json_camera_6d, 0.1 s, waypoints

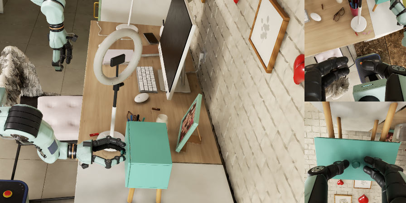R -128 210 1677, 99 6 13, -7 -59 80, 39, tips 0 -28 174, 15 34 177, -15 35 176. L -391 -157 1816, 2 81 59, -14 58 -80, 32, tips 0 28 159, 15 -27 160, -15 -26 160. Camera 2082, 13 -80 -58
{"right": {"position": [-0.128, 0.210, 1.677], "rotation": [-0.127, 0.805, 0.579, -0.074, -0.590, 0.804], "gripper": 0.039, "thumb": [0.000, -0.028, 0.174], "index": [0.015, 0.034, 0.177], "middle": [-0.015, 0.035, 0.176]}, "left": {"position": [-0.391, -0.157, 1.816], "rotation": [0.990, 0.069, -0.120, -0.138, 0.583, -0.801], "gripper": 0.032, "thumb": [0.000, 0.028, 0.159], "index": [0.015, -0.027, 0.160], "middle": [-0.015, -0.026, 0.160]}}

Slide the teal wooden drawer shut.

{"right": {"position": [-0.128, 0.211, 1.676], "rotation": [-0.135, 0.804, 0.578, -0.076, -0.590, 0.803], "gripper": 0.055, "thumb": [0.000, -0.039, 0.176], "index": [0.015, 0.038, 0.178], "middle": [-0.015, 0.038, 0.178]}, "left": {"position": [-0.391, -0.156, 1.815], "rotation": [0.991, 0.069, -0.119, -0.137, 0.589, -0.797], "gripper": 0.031, "thumb": [0.000, 0.029, 0.159], "index": [0.015, -0.026, 0.160], "middle": [-0.015, -0.026, 0.160]}}
